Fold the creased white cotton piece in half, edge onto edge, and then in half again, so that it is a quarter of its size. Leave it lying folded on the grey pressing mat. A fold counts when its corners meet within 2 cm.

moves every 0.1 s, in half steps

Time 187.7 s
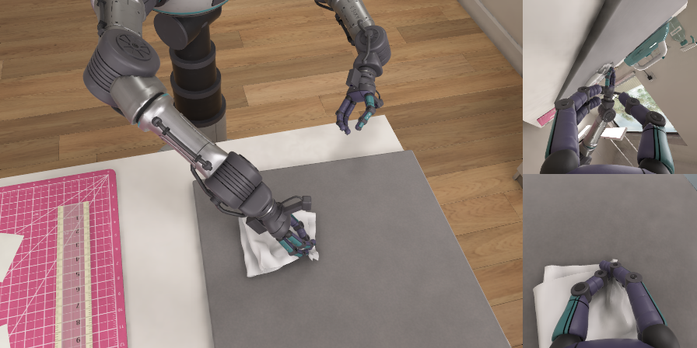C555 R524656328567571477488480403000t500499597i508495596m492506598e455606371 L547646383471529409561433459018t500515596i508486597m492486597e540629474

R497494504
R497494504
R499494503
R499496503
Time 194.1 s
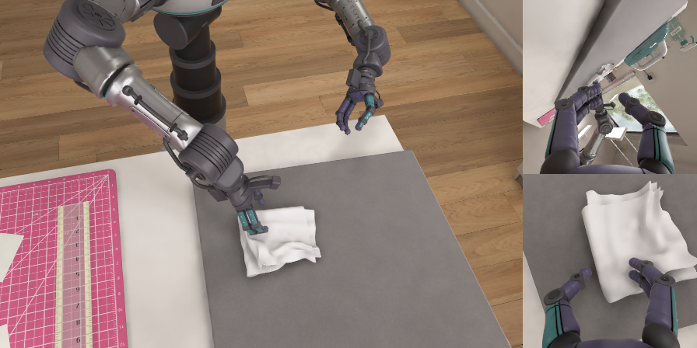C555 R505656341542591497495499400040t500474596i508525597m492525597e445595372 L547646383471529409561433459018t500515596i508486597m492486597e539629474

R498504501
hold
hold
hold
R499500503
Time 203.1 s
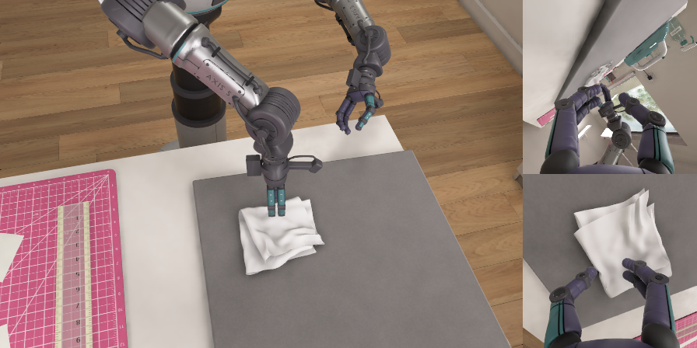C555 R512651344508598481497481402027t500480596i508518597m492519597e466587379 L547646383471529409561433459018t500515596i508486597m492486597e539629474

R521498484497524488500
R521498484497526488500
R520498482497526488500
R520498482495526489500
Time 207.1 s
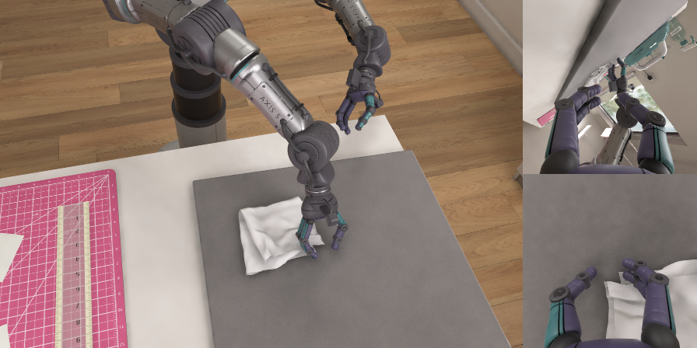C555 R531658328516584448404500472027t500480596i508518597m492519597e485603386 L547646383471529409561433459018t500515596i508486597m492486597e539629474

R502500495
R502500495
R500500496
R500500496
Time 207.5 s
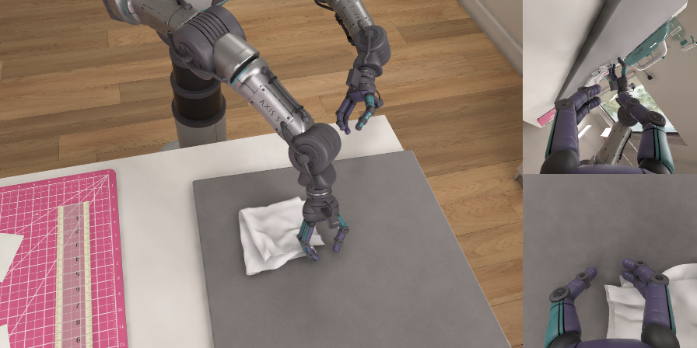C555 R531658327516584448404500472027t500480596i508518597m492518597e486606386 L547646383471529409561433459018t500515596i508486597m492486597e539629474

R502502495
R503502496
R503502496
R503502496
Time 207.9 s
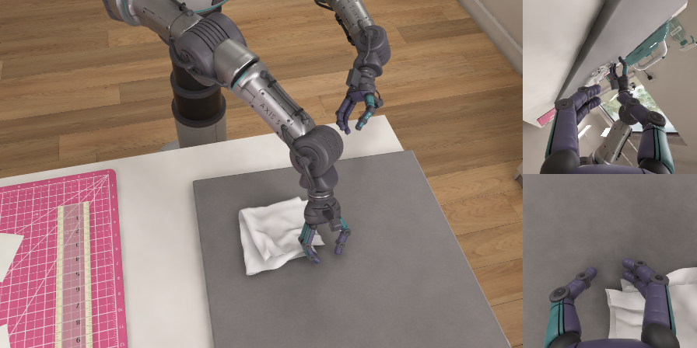C555 R532658326515584448404500472027t500480596i508518597m492518597e486609386 L547646383471529409561433459018t500515596i508486597m492486597e539629474

hold
hold
R501496497501504502500
R498488496503508501500
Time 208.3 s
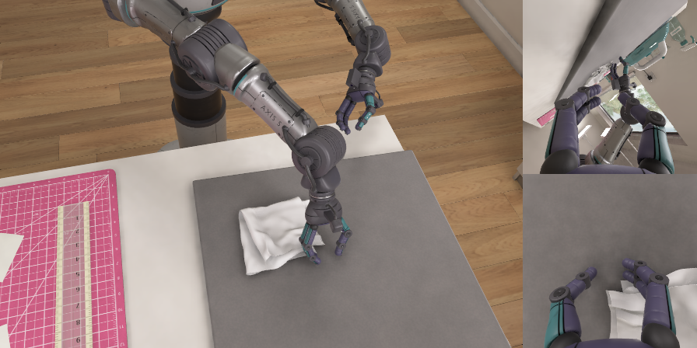C555 R532658326514585448403500474027t500480596i508518597m492519597e486611386 L547646383471529409561433459018t500515596i508486597m492486597e539629474

R493484499506510499500
R489484501506510499500
R493490499
R497496499502502499500
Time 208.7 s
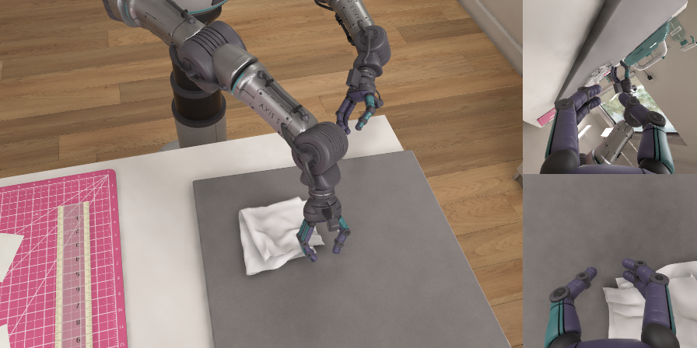C555 R530655326511586451402501479027t500480596i508518597m492519597e486612386 L547646383471529409561433459018t500515596i508486597m492486597e539629474

hold
hold
R494494501500504500500
R487490500500508500500
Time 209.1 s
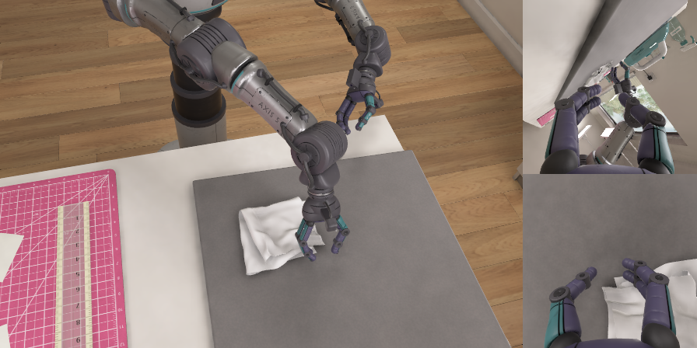C555 R529654326510586451402501481027t500480596i508518597m492519597e486611386 L547646383471529409561433459018t500515596i508486597m492486597e539629474

R479490497500512500500
R475492494501514502500
R472492493501514502500e487482491
R472492491500516500500e484482490
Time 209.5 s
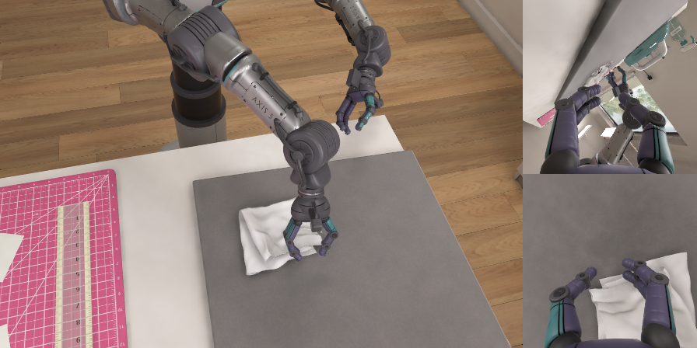C555 R524653324505587450400501492027t500480596i508518597m492519597e484605384 L547646383471529409561433459018t500515596i508486597m492486597e539629474

R470492492500518500500
R470494492501516502500
R472498491503516501500
R472498491502516499500
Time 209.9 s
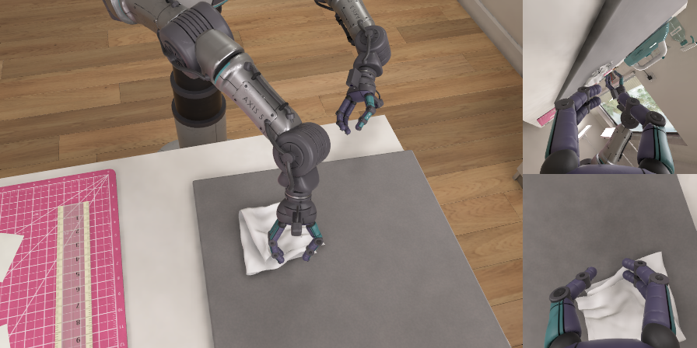C555 R517652322498587451400500505027t500480596i508518597m492519597e481602383 L547646383471529409561433459018t500515596i508486597m492486597e539629474

R477498493500516500500
R481498493501514502500
R485500496501512502500
R488500497500510500500
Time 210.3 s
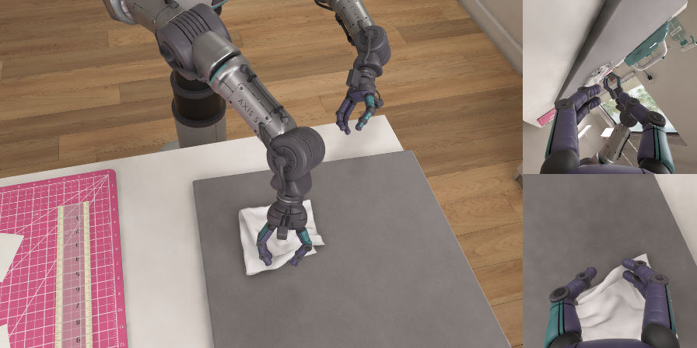C555 R513652321492587452401500515027t500480596i508518597m492519597e481602382 L547646383471529409561433459018t500515596i508486597m492486597e539629474

hold
hold
hold
R500500504500494500500t500501500i500499500m500499500
R501498506501486502500
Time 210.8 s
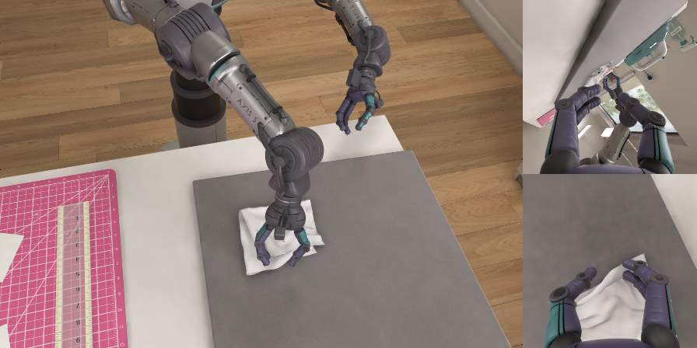C555 R513652321493587452401500515026t500480596i508518597m492518597e480601382 L547646383471529409561433459018t500515596i508486597m492486597e539629474

R503498505501482502500
R503498507499480503500
R502498508499478503500
R502496510501478502500
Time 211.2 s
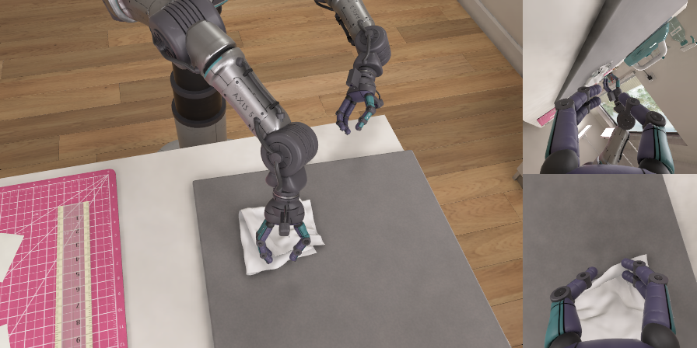C555 R513652322498587451400498499025t500481596i508517597m492518597e478597382 L547646383471529409561433459018t500515596i508486597m492486597e539629474

R504496509501476502500
R505496506499474503500
R503496507499472503500
R504496509499472503500
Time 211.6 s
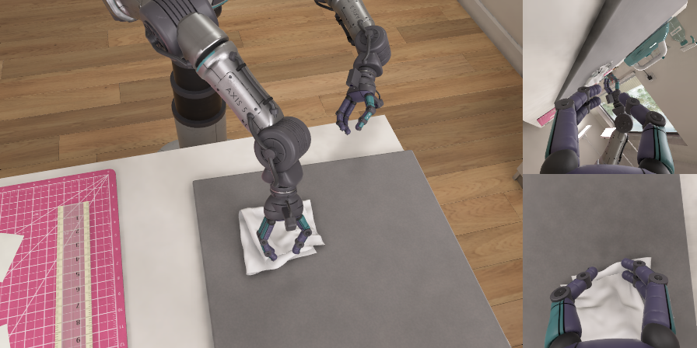C555 R514651324506587452402496480025t500481596i508517597m492518597e475593382 L547646383471529409561433459018t500515596i508486597m492486597e539629474

R507498510499470503500
R509498509501470502500
R508496507501468502500
R508498507499468503500
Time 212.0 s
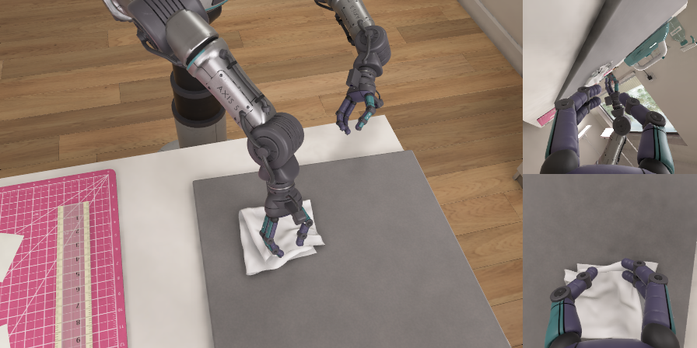C555 R516650326516587454410494457025t500481596i508517597m492518597e472591381 L547646383471529409561433459018t500515596i508486597m492486597e539629474

R506498508500468504500
R507498510500466504500
R506500508499466503500e476506487
R508500507499466503500
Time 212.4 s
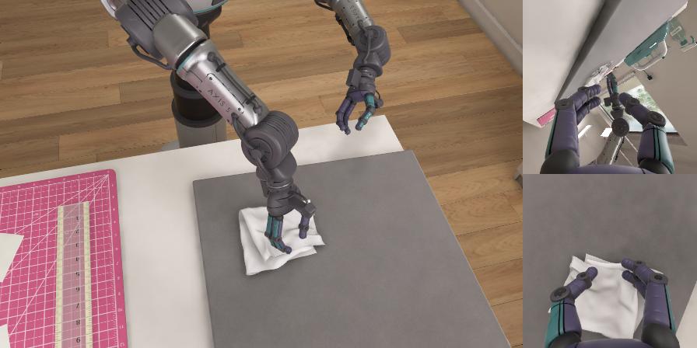C555 R518650328525588459424491436025t500481596i508517597m492518597e468591379 L547646383471529409561433459018t500515596i508486597m492486597e539629474

R508500507500466504500
R509498509499466503500
R508500507501466502500
R508502507502468504500
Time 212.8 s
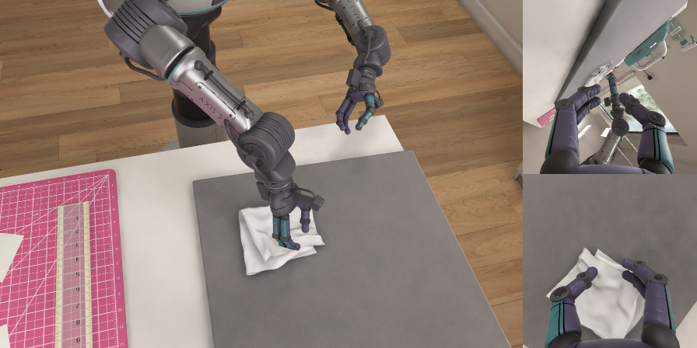C555 R520651330533588466444490418025t500481596i508517597m492518597e465593377 L547646383471529409561433459018t500515596i508486597m492486597e539629474

R507502506500468504500
R507502506499468503500
R507502506499468503500
R505502506499468503500
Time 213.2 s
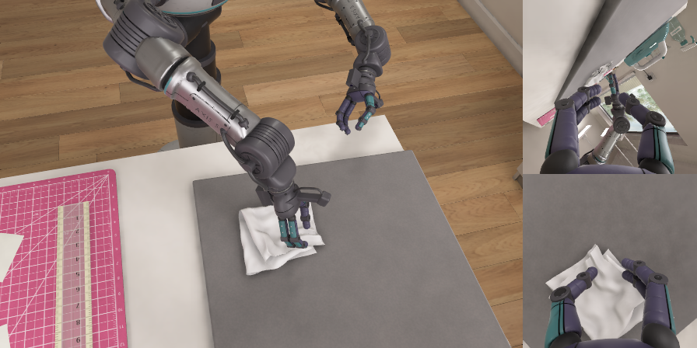C555 R522651331537589475466488407025t500481596i508517597m492518597e464597375 L547646383471529409561433459018t500515596i508486597m492486597e539629474

R505504506501470502500
R506504504501472502500
R506504504499472503500
R506506504499472503500
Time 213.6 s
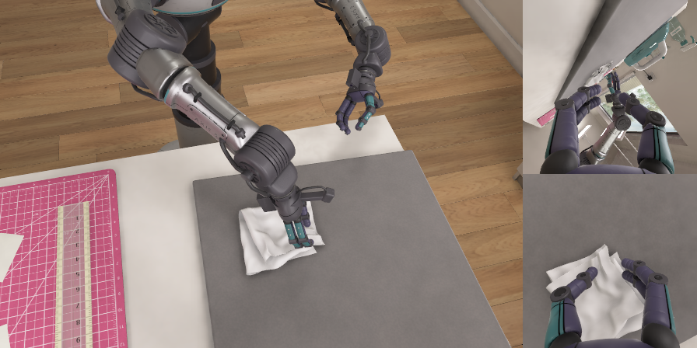C555 R523652332540590484488487402025t500481596i508517597m492518597e465601374 L547646383471529409561433459018t500515596i508486597m492486597e539629474

R505506502499474503500
R505504502499476503500
R505504502501478502500
R504506500501480502500
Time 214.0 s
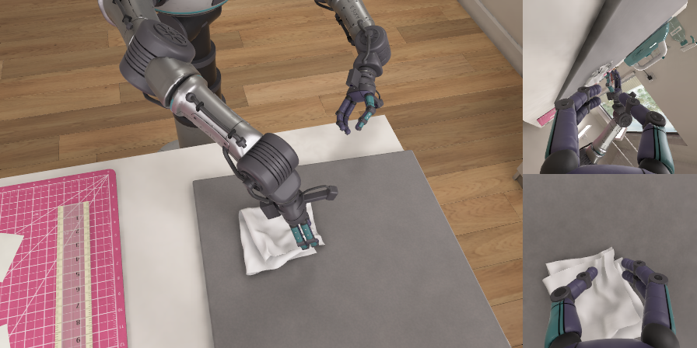C555 R524654332541591491507487401025t500481596i508517597m492518597e468605375 L547646383471529409561433459018t500515596i508486597m492486597e539629474

R504506500499482503500
R503504501499486503500
R501500502500492500500
R500500500
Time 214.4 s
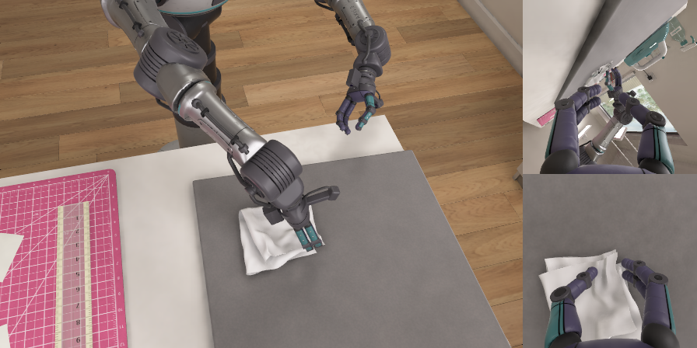C555 R525655333541591495518487402025t500481596i508517597m492518597e471608376 L547646383471529409561433459018t500515596i508486597m492486597e539629474

hold
hold
hold
R499502503502500499500
R500506504
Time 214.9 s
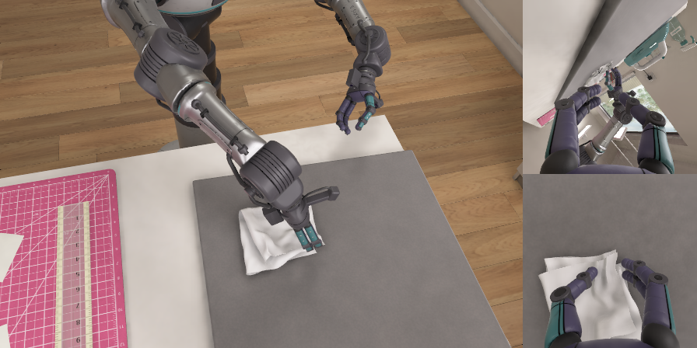C555 R525655333541591496518488402025t500481596i508517597m492518597e472608376 L547646383471529409561433459018t500515596i508486597m492486597e539629474

R500506504502500499500
R499506503504500498500
R499508503
R499508503502500499500
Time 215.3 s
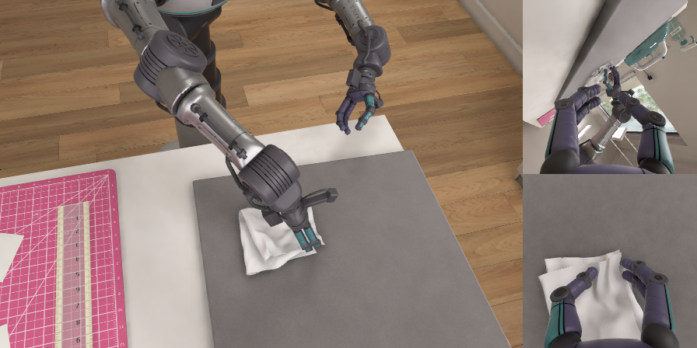C555 R525657333542591498518490402025t500481596i508517597m492518597e471609376 L547646383471529409561433459018t500515596i508486597m492486597e539629474

R498506501501500497500
R500506500501500497500
R501506502502500499500
hold
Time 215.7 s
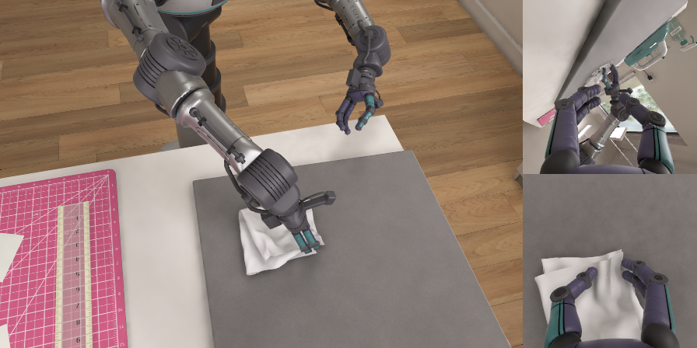C555 R525658334543590499518490402025t500481596i508517597m492518597e471610376 L547646383471529409561433459018t500515596i508486597m492486597e539629474

hold
hold
R500502500
hold
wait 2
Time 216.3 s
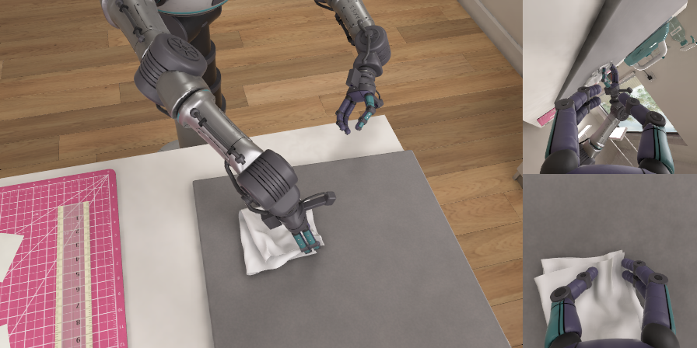C555 R525658334543590499518491402025t500482596i508517597m492518597e471611376 L547646383471529409561433459018t500515596i508486597m492486597e539629474

R498502501t500502500i500498500m500498500
R496502502t500505500i500494500m500495500
Rm500495500
R496502500t500505500i500494500m500495500
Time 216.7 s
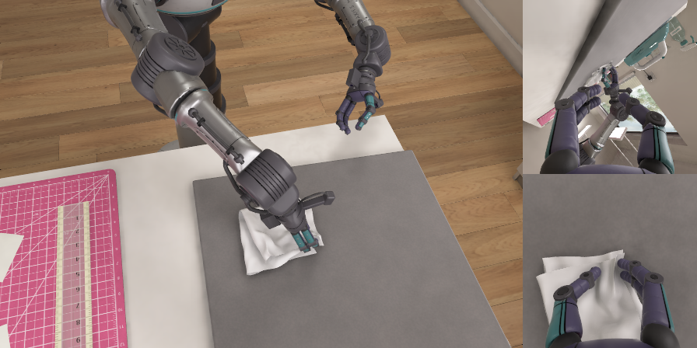C555 R525659334543590499518491402017t500485596i508513597m492516597e470610375 L547646383471529409561433459018t500515596i508486597m492486597e539629474

Rt500505500i500494500m500494500
Rt500505500i500494500
Rt500505500i500494499m500494499
Rt500505500i500494499m500493499
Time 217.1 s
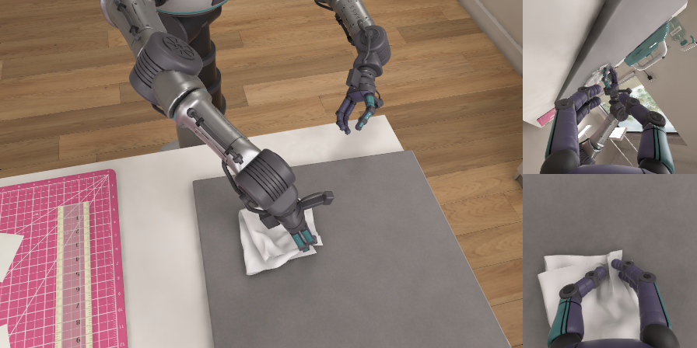C555 R524658334543590499518490402008t500491596i508506597m492514597e470610375 L547646383471529409561433459018t500515596i508486597m492486597e539629474

Rt500505500i500494500
Rt500505500
Rt500506500i500495500m500493500
Rt500507499i500493499m500493499
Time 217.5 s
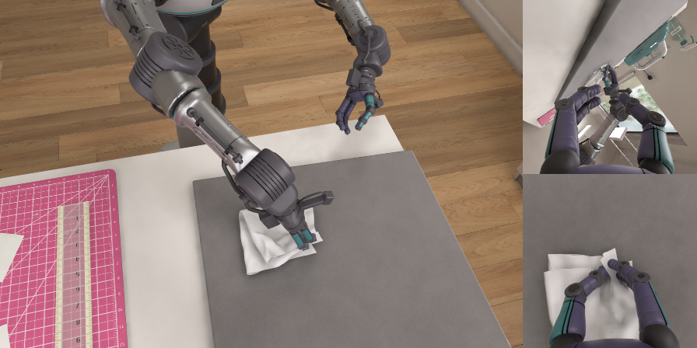C555 R524658334543590499517490402001t500494597i508503598m492511598e470610375 L547646383471529409561433459018t500515596i508486597m492486597e539629474

Rt500508499i500494499m500493499
Rm500492499
Rt500503498i500496498
Rm500492499
Ri500495498m500492499
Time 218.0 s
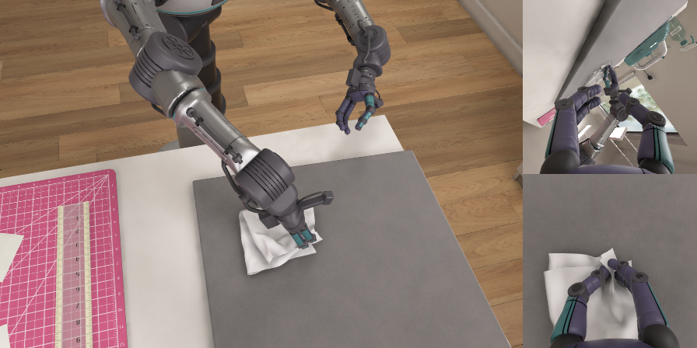C555 R524658333543590499517490402000t500494597i508503598m492508598e470610375 L547646383471529409561433459018t500515596i508486597m492486597e539629474

Rm500491498
Rm500491498
Rm500490498
R501504502t500508497i500493497m500492497
R501502502t500514493i500488494m500488494
Rt500520488i500483490m500484490
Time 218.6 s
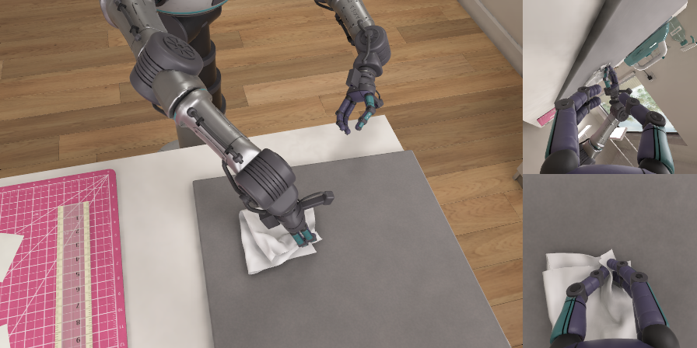C555 R524658334543590499518490402000t500495597i508502598m492504598e470610375 L547646383471529409561433459018t500515596i508486597m492486597e539629474

R499500503m500485491
R499498503
R500496500t500515491i500486492m500488494
Rt500511494i500490495m500492496
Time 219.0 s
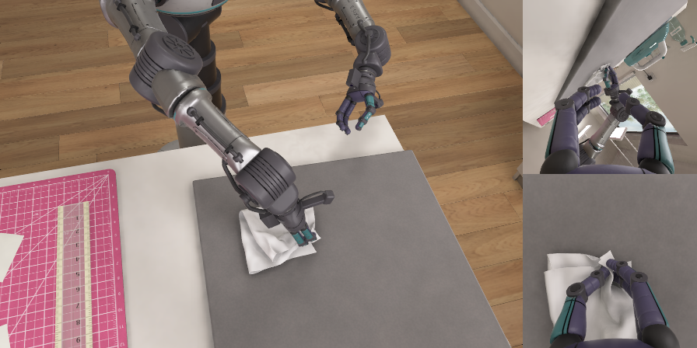C555 R524658334543590499518491402000t500495597i508502598m492504597e470609375 L547646383471529409561433459018t500515596i508486597m492486597e539629474

Rt500510495m500492497
R497496499
R497494499
R497492499
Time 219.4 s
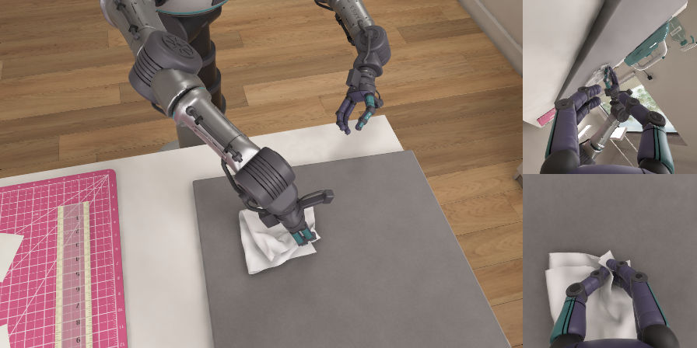C555 R524657333543590499518491402000t500495597i508502598m492504598e470609375 L547646383471529409561433459018t500515596i508486597m492486597e539629474

R498488501
R496484502
R494482501
R492482502
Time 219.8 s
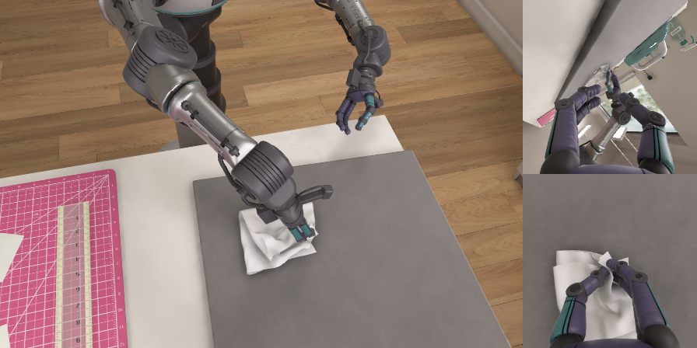C555 R523654334543590499518491402000t500495597i508502598m492504598e468607375 L547646383471529409561433459018t500515596i508486597m492486597e539629474

R492484502
R492486502
R492486502
R494490501
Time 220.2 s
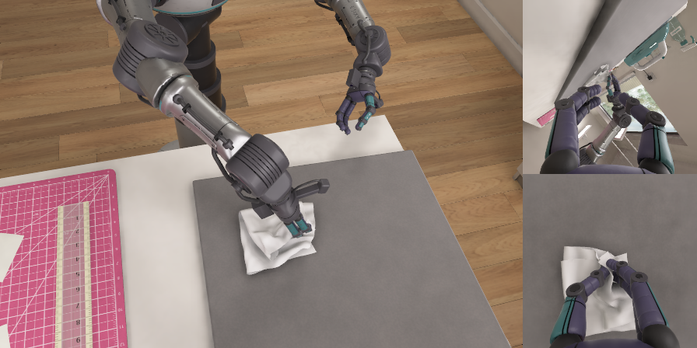C555 R521651334543590499518491402000t500495597i508502598m492504598e465604374 L547646383471529409561433459018t500515596i508486597m492486597e539629474

hold
hold
hold
R500498504500496500500
R500498509499492503500
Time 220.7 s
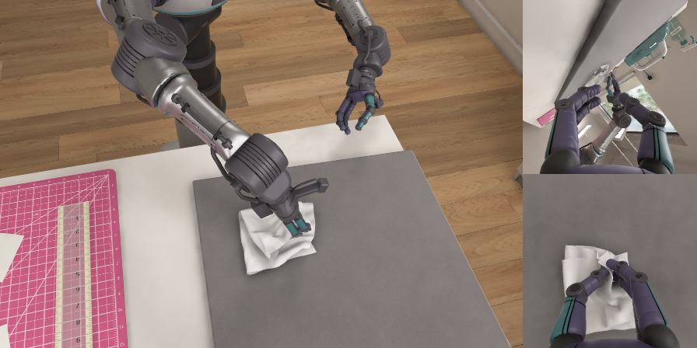C555 R521651334543590500519491402000t500495597i508502598m492504598e465603374 L547646383471529409561433459018t500515596i508486597m492486597e539629474

R503498512498490505500
R504500514498488505500
R504502514498488505500
R502502514498488505500
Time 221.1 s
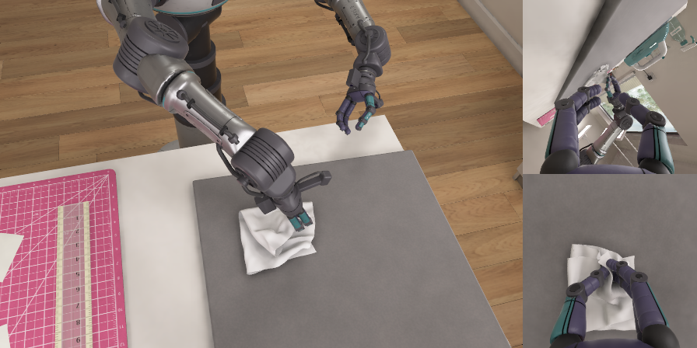C555 R522651337539592502527490404000t500495597i508502598m492504598e466603374 L547646383471529409561433459018t500515596i508486597m492486597e539629474

R502502514498486505500
R502502514498486505500
R502502514497486508500
R504502514497484508500
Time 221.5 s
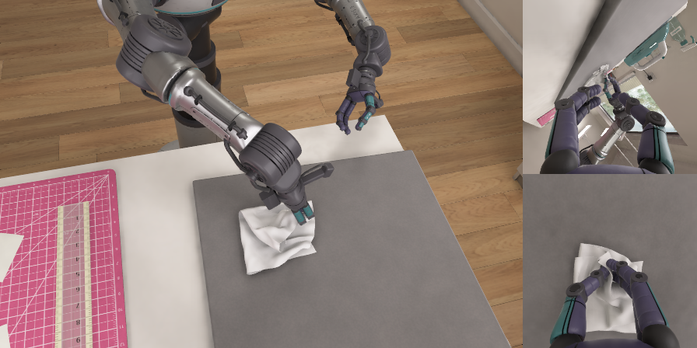C555 R522651340534594504538490408000t500495597i508502598m492504598e467602375 L547646383471529409561433459018t500515596i508486597m492486597e539629474

R503504512498486505500
R503506512498486505500
R502506510498488505500
R502506508498490505500
